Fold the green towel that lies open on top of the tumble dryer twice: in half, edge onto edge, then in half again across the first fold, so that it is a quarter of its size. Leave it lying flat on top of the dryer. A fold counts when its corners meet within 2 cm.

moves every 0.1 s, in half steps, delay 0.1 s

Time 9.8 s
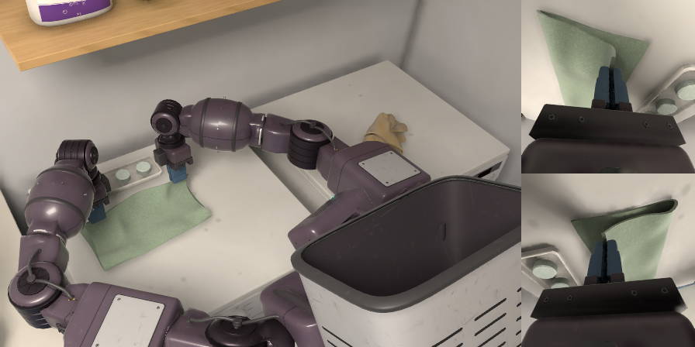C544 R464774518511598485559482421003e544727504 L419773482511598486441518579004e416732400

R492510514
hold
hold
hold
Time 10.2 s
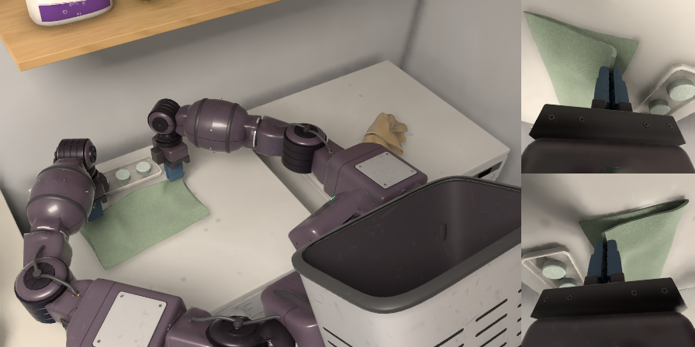C544 R462775521510599487559484421003e540727501 L418774484509599487441516579004e418733403

R500504500
hold
R498504499 L500504500
hold
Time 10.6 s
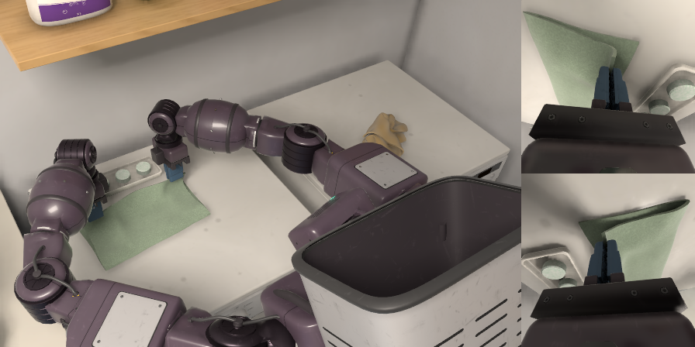C544 R462775521510599487559484421003e540727501 L418774484509599487441516579004e418733403

hold
hold
hold
R490498506502500501500 L489498503
R478498511503500502500 L480498507503498499500
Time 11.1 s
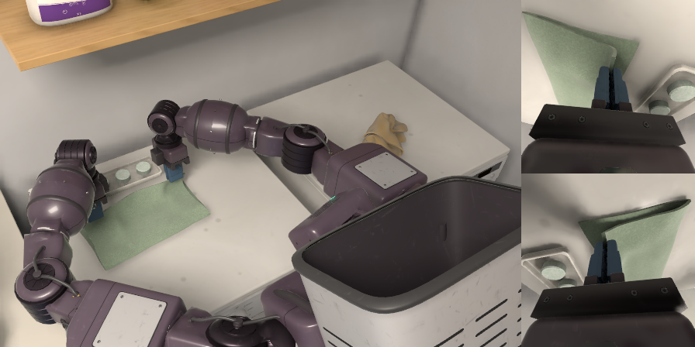C544 R462776521510599487559484421003e539727500 L418775484509599487441516579004e418733403

R475506511503500504500 L477508508
R481518510503500504500 L483518509
R489524512503500502500 L490526510
R492526507503500502500 L492526509
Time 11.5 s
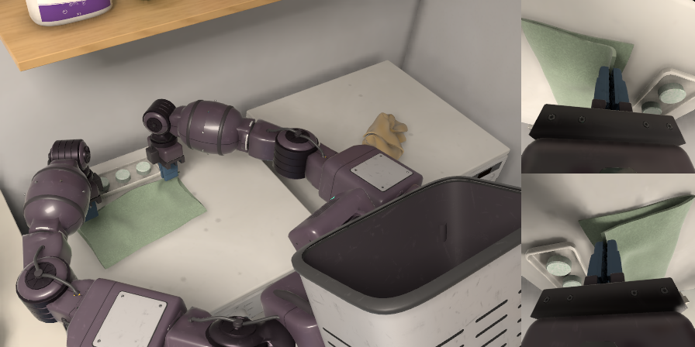C544 R458777523508599489560486421003e534728494 L414777486510599488440515579004e419734405

R495514504 L495518502
R499506502
hold
hold
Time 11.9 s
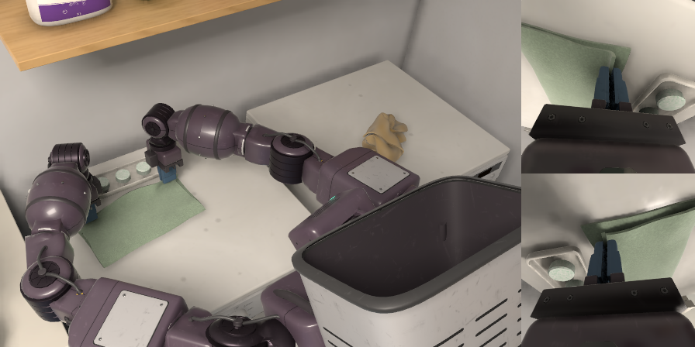C544 R457780524507599490560488421003e533728493 L413779487510599488440515579004e419735406

hold
hold
hold
R500498500 L499498502
hold
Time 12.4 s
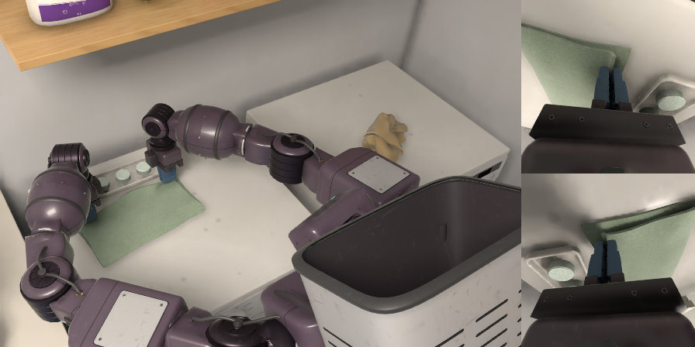C544 R457780524507599490560488421003e533729494 L413779487510599488440515579004e419735406

R499498502
hold
hold
hold
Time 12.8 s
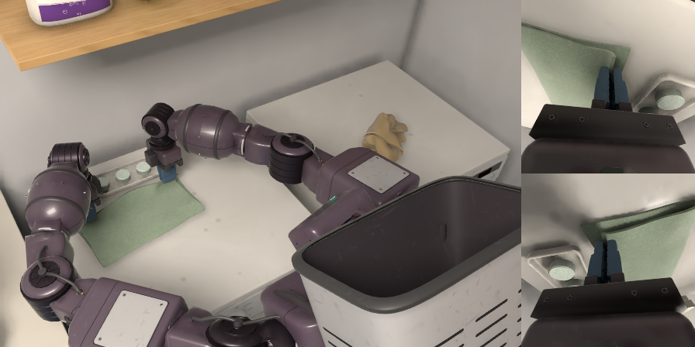C544 R457780524507599490560488421003e533728493 L413779487509599488440515579004e419735406

hold
R507482492500496500500 L506482494500496500500
R513462484500492500500 L510464487498494499500
R519448478500492500500 L514450478500494500500
R518450471 L516450475500496500500e489472475
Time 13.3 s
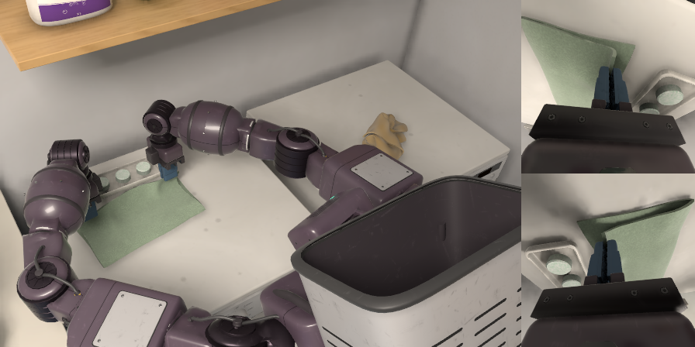C544 R459775522508599491562488423003e536727497 L414775485510599488438516577004e418734404

R515456474500498500500 L515454474e489472475
R510460483 L512456479e490476481
R497474498502500501500 L504474489
R482492513503500502500 L494492503
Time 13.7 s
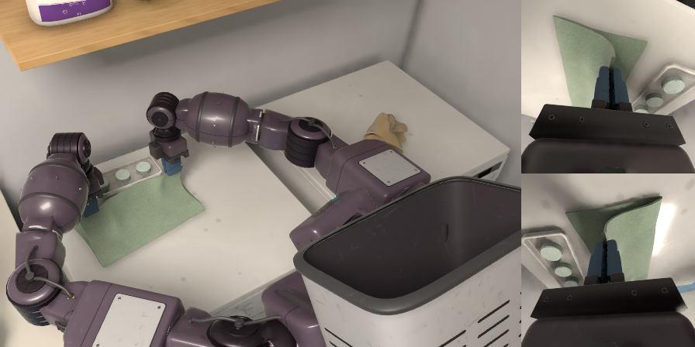C544 R461766518507599491563488423003e542723502 L417765480510599488437515576004e416729399

R477516521503500502500 L485516515
R479530525504500505500 L483530522
R482538524506500506500 L483538522
R482538524508500507500 L481538522
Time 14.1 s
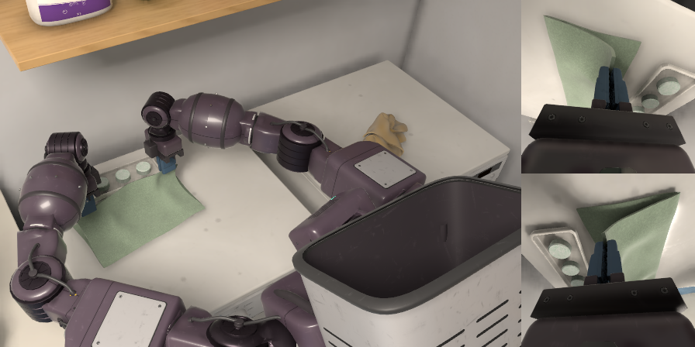C544 R457770523505600494563492423003e537724498 L414770484510599488437516576004e418730403

R483538518506500506500 L483538518
R486536517506500506500 L487538516
R490536513507500504500 L490536513
R491532511507500504500 L492530509
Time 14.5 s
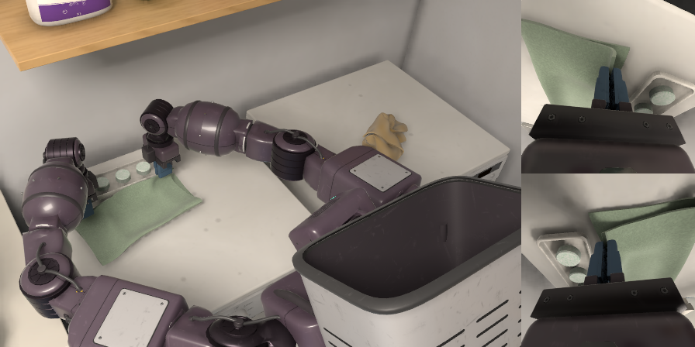C544 R454778526502600498564498423003e533727494 L411777487510599488437516576004e420734407

R494518506 L494518506
hold
hold
R500502500
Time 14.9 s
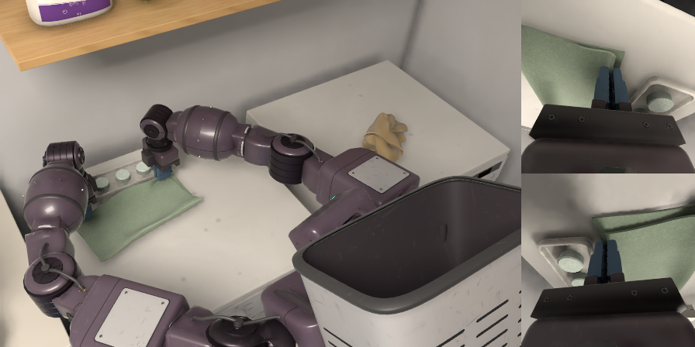C544 R453780527500600500564500423003e533729493 L410779488510599488437516576004e420735408

L500502500
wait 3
R500500500500500500534 L500502500500500500534
hold
L500500500
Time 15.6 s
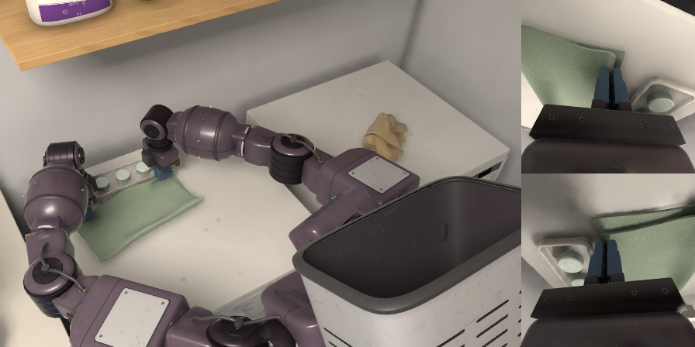C544 R453780527500600500564500423003e533729493 L410780488510599488437516576004e420735408

hold
hold
hold
hold
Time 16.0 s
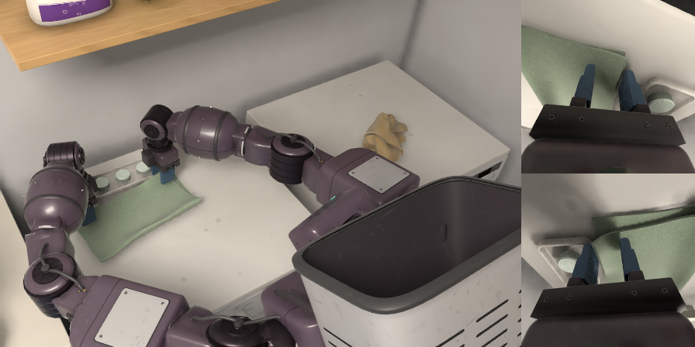C544 R453780527500600500564500423037e533729493 L410780488510599488437516576038e420735408

hold
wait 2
R499494502 L499494502
R496476503503500504500 L494476506
R494460506504500505500 L491460511
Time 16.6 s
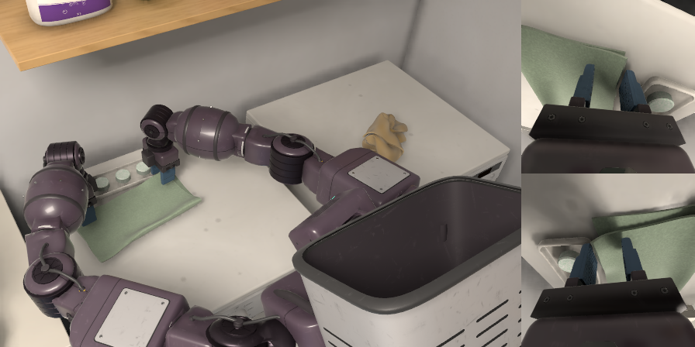C544 R453780527501600500564500423037e533729493 L410779488510599488437516576038e420735408

R495452509506500506500 L490452513
R494460506504500505500e508474511 L491462511498498499500
R497478505e508482511 L493478508
Re504492505
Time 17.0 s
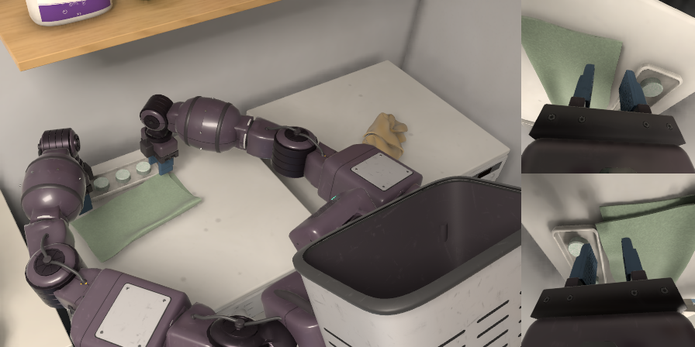C544 R452771528497600504564505423037e534724495 L408771490510599488437516576038e421730411

R500500500500500500500
hold
hold
hold
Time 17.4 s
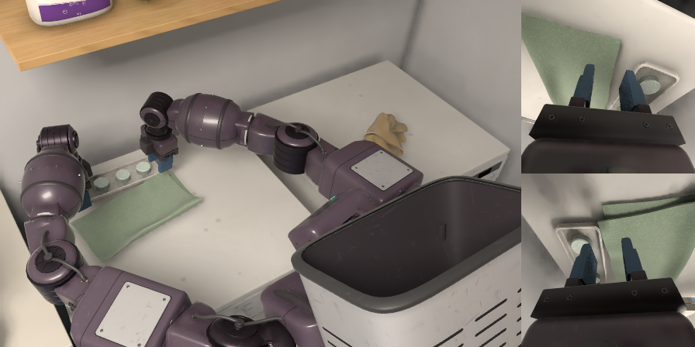C544 R452770528496600504564505423037e535723496 L408770491510599488437516576038e422730412

L500504500
R498502499 L501502498
hold
L498502499
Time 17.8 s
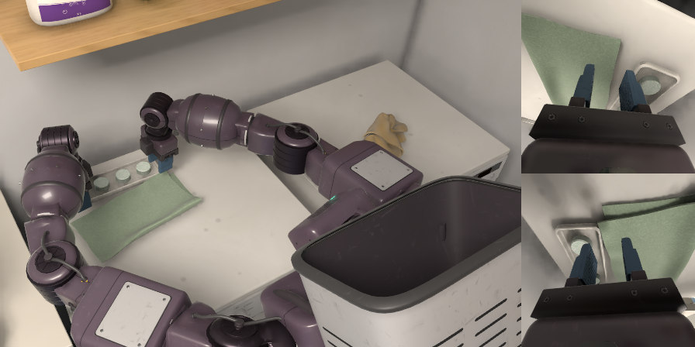C544 R452771528496600504564505423037e535723496 L408770491510599488437516576038e421730411

hold
hold
R525490500500500500540 L510494506500510500505
R553480500500500500540 L523490513500520500500
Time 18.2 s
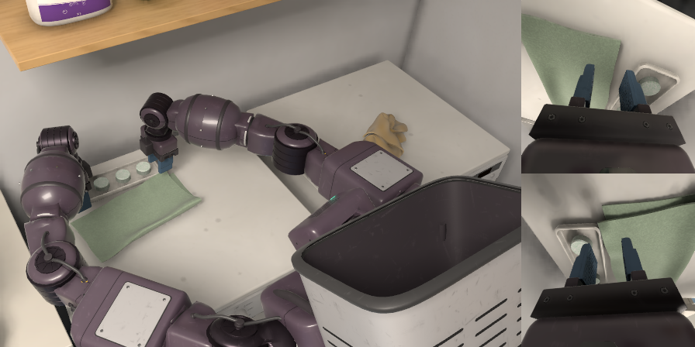C544 R452771528496600504564505423037e535723496 L408771490511599488437516576038e421731411

R584470506500500500540 L537486520499530502500
R594464500498500499540 L542486523499536502500e512486523
R604460499498500499532 L542484523500540500500
R610460500497500498500 L546484528500540500500
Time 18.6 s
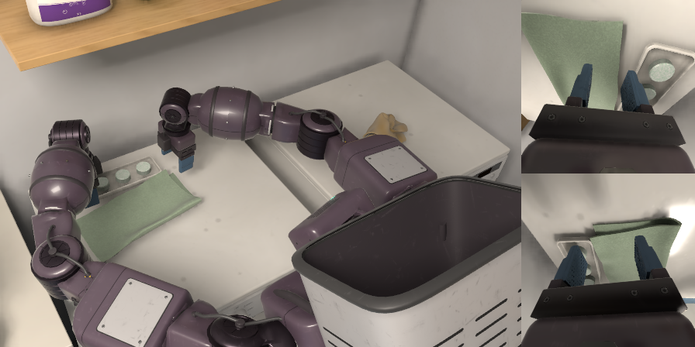C544 R465766528497600504564505423076e552722510 L414768494507599485452516586043e423729415

R616464501 L548486529500540500500
R615470500e613482540 L548490529500538500500
R615476500499500497500 L547492526500538500500
R615476500 L549492527500538500500
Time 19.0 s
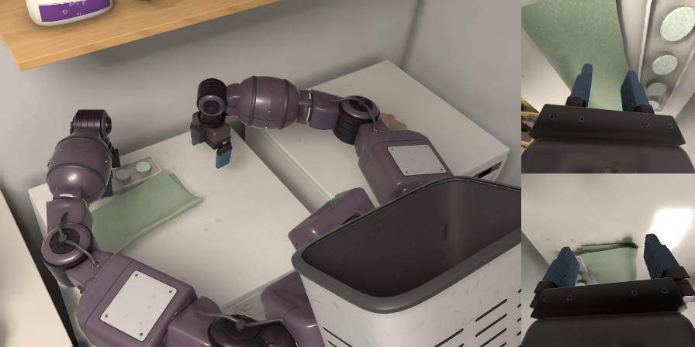C544 R488759528497600503564504423094e575720521 L423766499503599484477517596043e427727420

R615482500497500498500 L548496529500540500500
R616488501 L548498529500540500500
R619488500e616484505 L550500530500540500500
R622488499499500497500e621480497 L551498531500540500500
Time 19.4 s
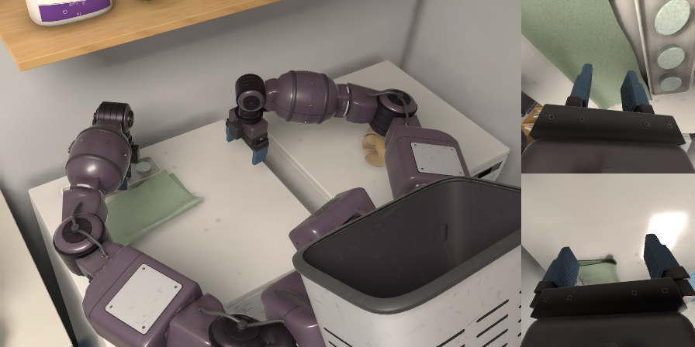C544 R513755528498600502564503423094e604717525 L434765506498599483508517598043e432727428

R626490500e621480488 L553500532500540500500
R624494500e619482480 L551502531500540500500
R617494499497500498500e613478474 L548504529500540500500
R610496500 L546504528500540500500
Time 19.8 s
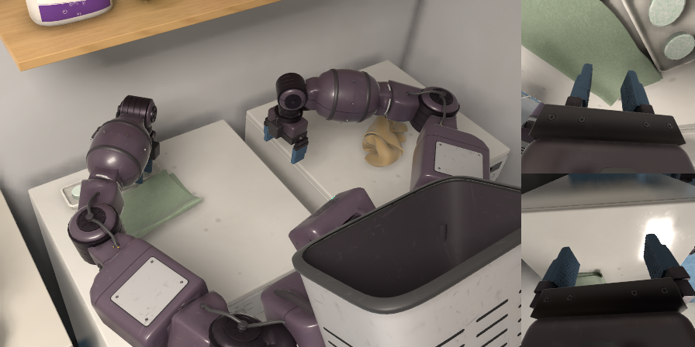C544 R538753528499600501564502423094e627712522 L444765512493598484535517592043e438726434

R606496499 L544506527500536500500
R603496500499500497500 L544508527500532500500
R606496499 L543510526500528500500
R606498499 L544516527500526500500
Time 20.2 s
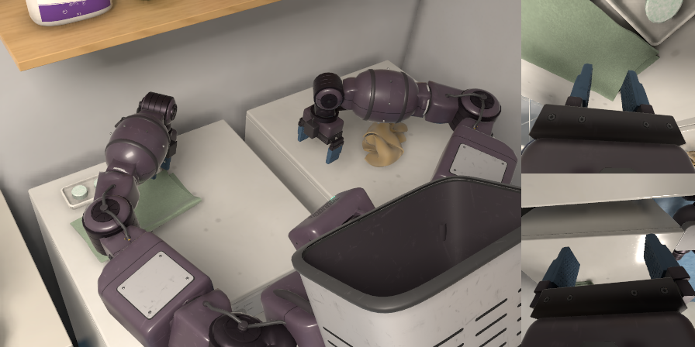C544 R556752528499600500564501423094e643709516 L452766517490598485554518582043e442726438

R607498500 L548520529500528500500
R603500500 L546522528500528500500
R585500499 L537520520500524500500e528500520
R564500499 L528516516500518500500
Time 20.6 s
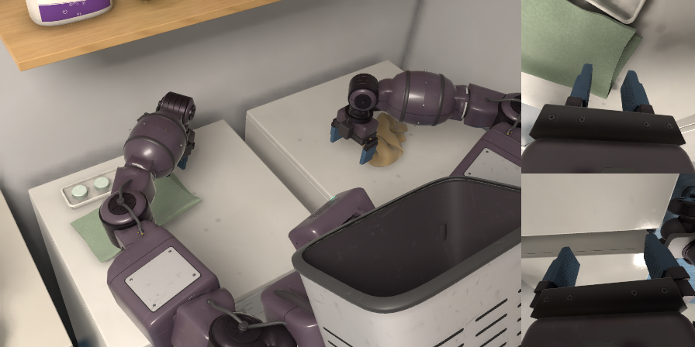C544 R578752528500600500564500423094e661702503 L462769523487598487569518570043e449728443

R535500499 L513508510500512500500
hold
hold
hold
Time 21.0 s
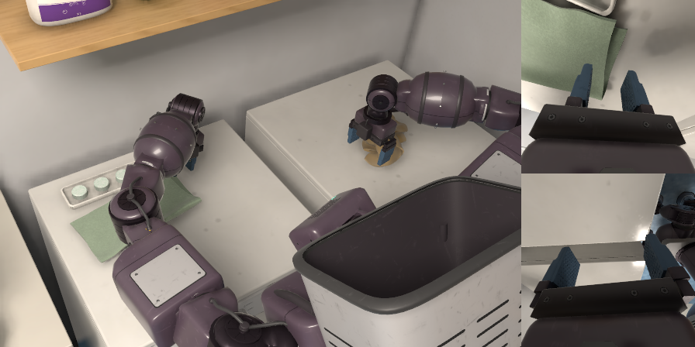C544 R587752528500600500564500423094e667698496 L465771525486598488575519563043e452727445

R500498500
L500500500
hold
R499498502 L502500501
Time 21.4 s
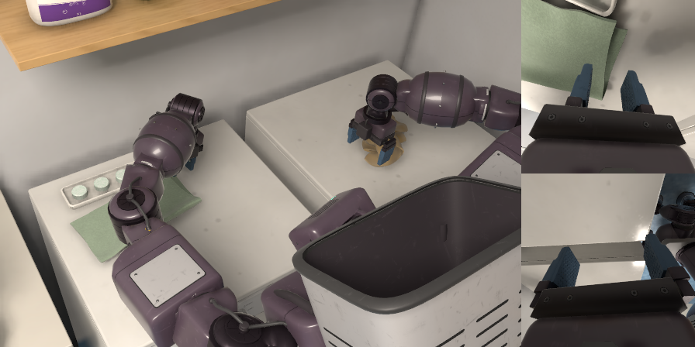C544 R586752528500600500564500423094e667698496 L465771525486598488575518563043e452727445

hold
L500498500
hold
R500500500
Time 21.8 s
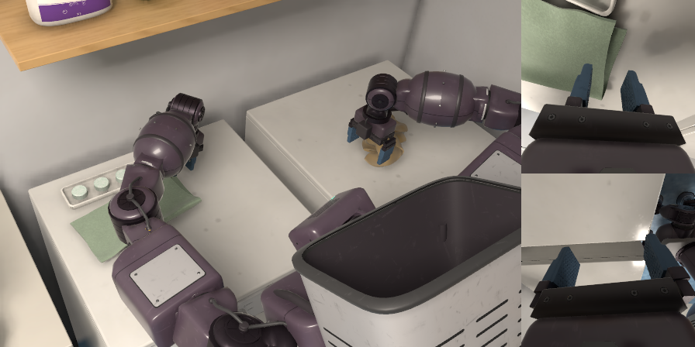C544 R586751528500600500564500423094e667698496 L465771525486598488575518563043e452727445

hold
L496512500500500500503
L489534499
L485550498501498498500
L487548499
